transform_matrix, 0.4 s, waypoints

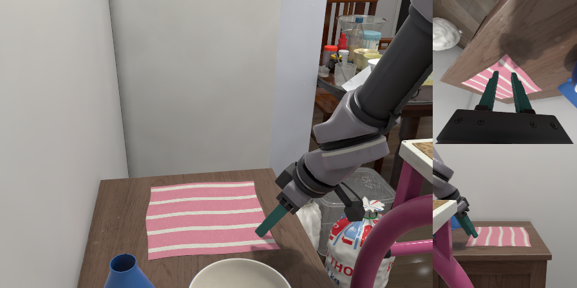R 326 414 844, 36 34 -87, -70 72 0, 28. Camera -235 589 1304, 88 -13 -45, -14 -99 0
matrix: -0.621 -0.696 0.359 0.326 -0.605 0.718 0.345 0.414 -0.498 -0.003 -0.867 0.844; gripper: 0.028

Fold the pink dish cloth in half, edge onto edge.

matrix: -0.621 -0.696 0.359 0.327 -0.604 0.718 0.346 0.410 -0.499 -0.002 -0.867 0.816
